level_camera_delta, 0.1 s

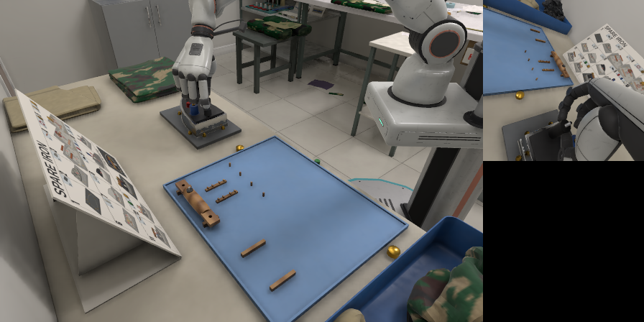R -118 452 857, 0 100 0, -25 0 -97, 4, tips 14 48 155, 35 83 156, 9 63 99, -14 59 88, -30 57 79. Base. Camera 551, -1 61 79, 100 2 0

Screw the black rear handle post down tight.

R501500500500500500496t510505497i494496497m500500500r500500500l500500500 B500500500
